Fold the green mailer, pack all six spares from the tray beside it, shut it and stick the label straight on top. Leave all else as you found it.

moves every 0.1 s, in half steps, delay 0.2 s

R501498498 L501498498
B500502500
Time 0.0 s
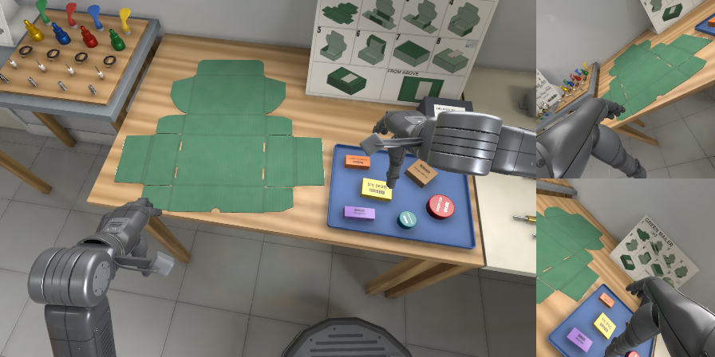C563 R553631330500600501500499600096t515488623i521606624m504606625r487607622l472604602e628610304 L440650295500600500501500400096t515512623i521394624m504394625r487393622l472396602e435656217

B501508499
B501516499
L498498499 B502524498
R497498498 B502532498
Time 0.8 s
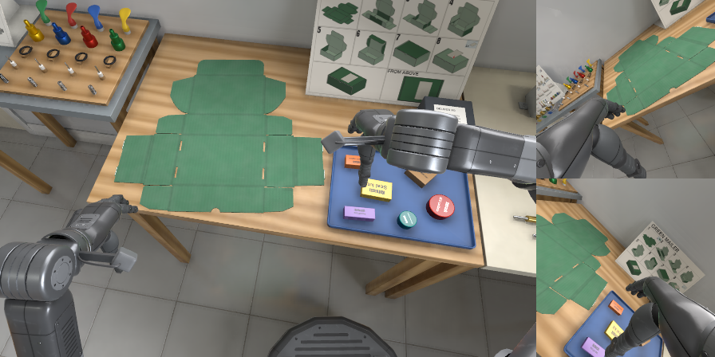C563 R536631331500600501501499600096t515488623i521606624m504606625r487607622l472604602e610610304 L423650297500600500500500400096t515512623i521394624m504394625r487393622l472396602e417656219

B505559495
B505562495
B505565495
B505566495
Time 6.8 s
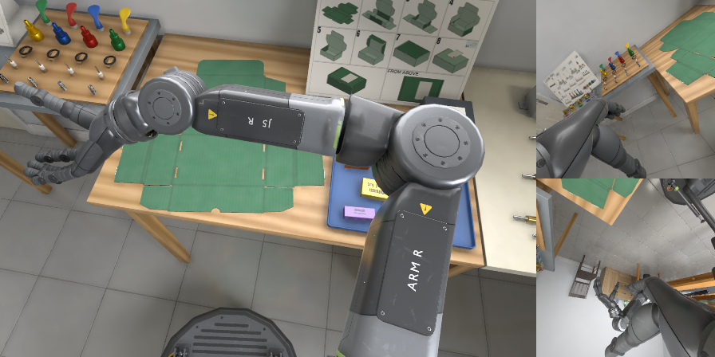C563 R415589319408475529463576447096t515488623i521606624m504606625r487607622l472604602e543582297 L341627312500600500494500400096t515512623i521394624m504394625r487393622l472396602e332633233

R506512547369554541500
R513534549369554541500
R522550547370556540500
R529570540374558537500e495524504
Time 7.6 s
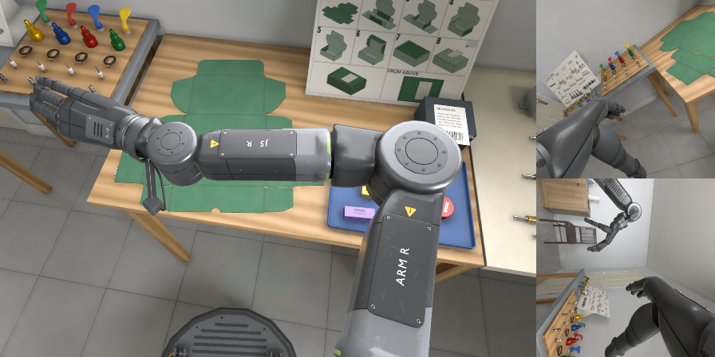C563 R424608339458553574418443494096t515488623i521606624m504606625r487607622l472604602e543591298 L341627312500600500494500400096t515512623i521394624m504394625r487393622l472396602e332633233

R547604478413562517500e485518505
R549596465426560512500e485516505
R551596454435558505500e482518505
R550584449444556502500e481516507
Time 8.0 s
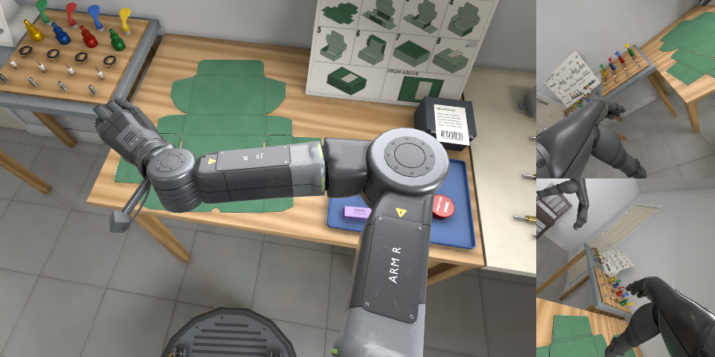C563 R434631334473585545439449561096t515488623i521606624m504606625r487607622l472604602e541595299 L341627312500600500494500400096t515512623i521394624m504394625r487393622l472396602e332633233

R551574447452552497500e481514504
R552566445459548493500e482514505
R552554448468544491500e483510504
R551548450473540490500
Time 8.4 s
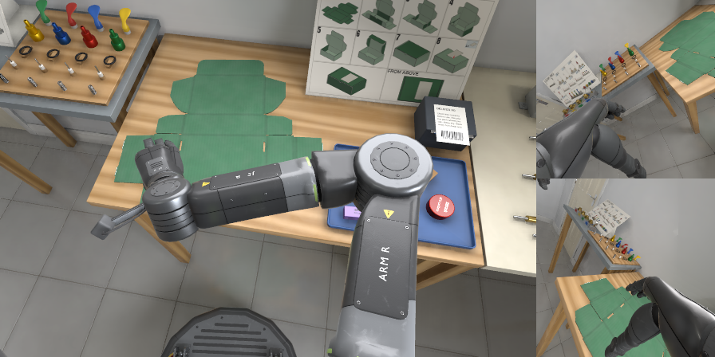C563 R444647323485597520468476591096t515488623i521606624m504606625r487607622l472604602e539598299 L341627312500600500495500400096t515512623i521394624m504394625r487393622l472396602e332633233

R546538454478536490500e486510503
R542530461482532491500
R536522466487526491500
R532516473489520491500e489504502
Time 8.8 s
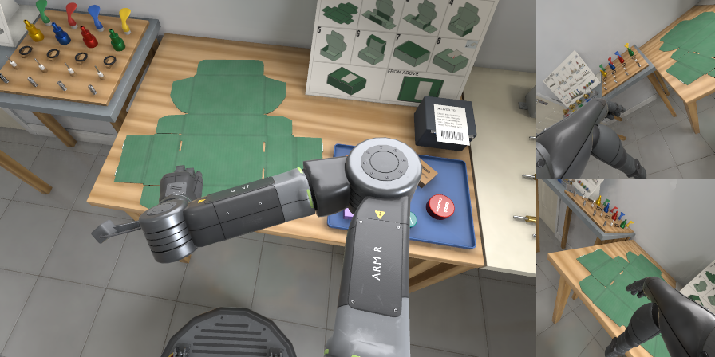C563 R454656313494600507492493599096t515488623i521606624m504606625r487607622l472604602e537601300 L341627312500600500495500400096t515512623i521394624m504394625r487393622l472396602e332633233

R526510479493516493500
R519506486494510494500
R511504490498506496500
R505500496
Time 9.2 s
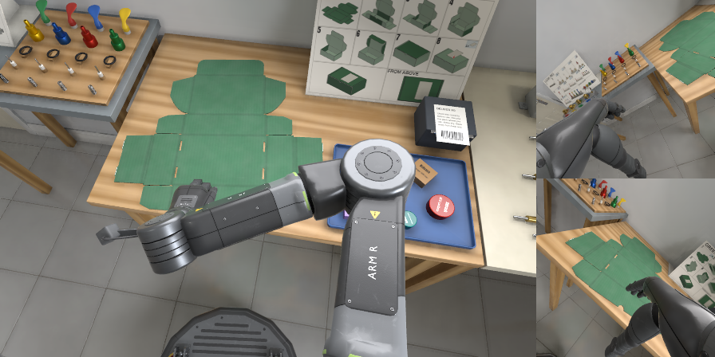C563 R459659308499600501503499600096t515488623i521606624m504606625r487607622l472604602e536602300 L341627312500600500494500400096t515512623i521394624m504394625r487393622l472396602e332633233

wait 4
R503498499
hold
hold
R510500499t500505501i500495501m500494500r500494500l500496502 L516502508500506500500
R514502500t500511501i500489501m500489500r500489500l500492504 L533506519500512500500
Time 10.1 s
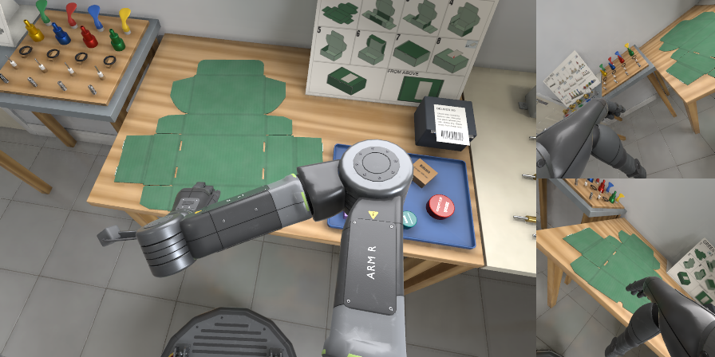C563 R459659308500600501504499600096t515488623i521606624m504606625r487607622l472604602e535602300 L341627312500600500495500400096t515512623i521394624m504394625r487393622l472396602e332633233

R522508500t500511501i500488501m500488500r500488500l500493504 L554510527500520500500
R524510499t500512500i500488500m500488500r500488500l500495502 L567512533500526500500
R527514498t500511500i500489500m500488500r500489500l501494503 L579516539500530500500
R527514498t500510500i500496500m500498500r500495500l501493503 L587516542500532500500
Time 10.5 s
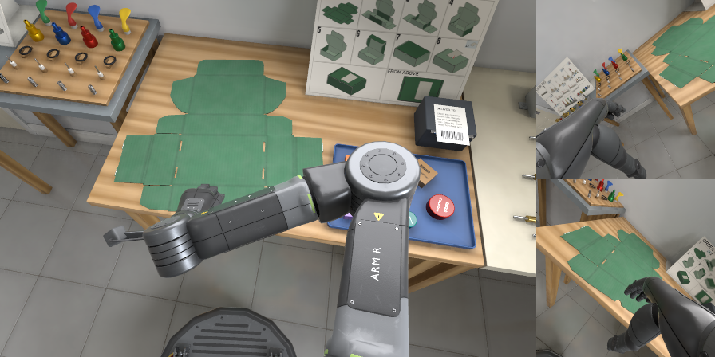C563 R463661308500600501504499600076t515501624i521592626m504593625r488593622l472596606e539603299 L350629316500600500482500402096t515512623i521394624m504394625r487393622l472396602e331631236

R524516499t500502500m500499500l500492502e519502493 L588518540501534498500
R523516498t500503500i500498500m500498500r500498500 L588518540501534498500e506492547
R518516498t501516499i500490500m500493500l500498500 L585520541501534498500
R517518499t500501500i500499500m500498500 L587522542503534499500
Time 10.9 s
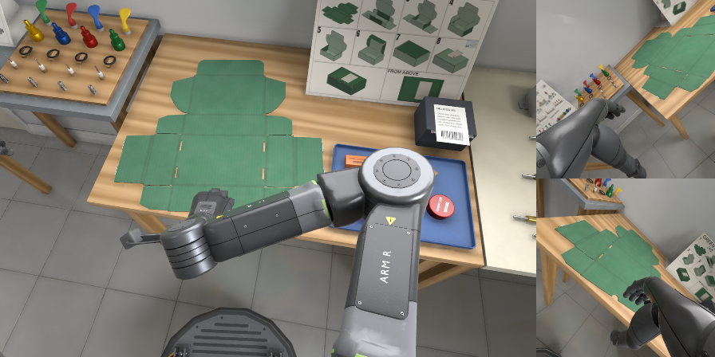C563 R467664308500600501504499600063t515509624i521586626m504587625r488587622l472587609e543604297 L367633324500600499461499408096t515512623i521394624m504394625r487393622l472396602e330627243

R516520498i500501500m500499500 L590524541503536499500
R514520500m500501500 L588522540503534499500
R510520499 L584522535501534498500
R507522500 L584524533500534500500
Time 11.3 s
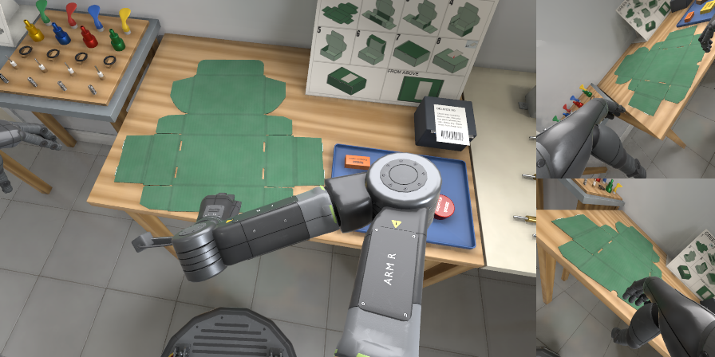C563 R470668308500600501504499600058t515511624i521584626m504584625r488585622l473587609e546606296 L384638332500600500441500420096t515512623i521394624m504394625r487393622l472396602e336630256

R504522498t500499500 L583526530500534500500
R503522499 L584526528503534499500
R501522498 L588528530501534498500
R501520498 L589526531501534498500
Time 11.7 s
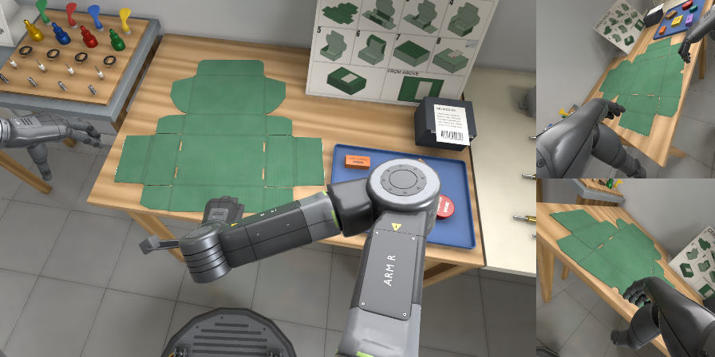C563 R471672308500600501504499600059t515510624i521584626m504584625r488585622l473587609e547609295 L400644338500600500424500436096t515512623i521394624m504394625r487393622l472396602e346634268

R501514498 L588524533500532500500
R501508498 L589524531502532501500
R502504497e498498503 L596524531503534499500
L596524531503534499500
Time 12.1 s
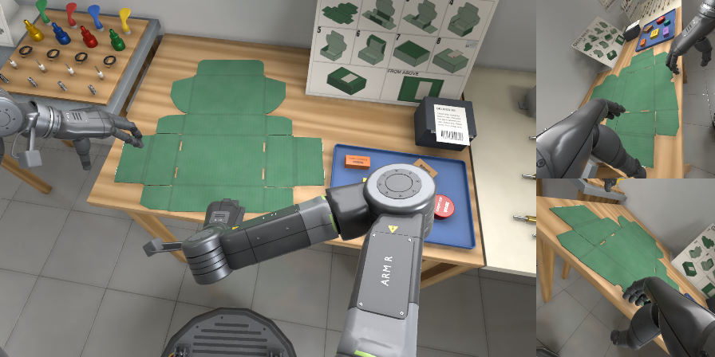C563 R471676308500600501504499600060t515509624i521584626m504584625r488585622l473587609e546611295 L418649345500600499411499455096t515512623i521394624m504394625r487393622l472396602e358637279

L595526530501534498500
L589528529500532500500
L583532523500534500500
L575536520502534501500
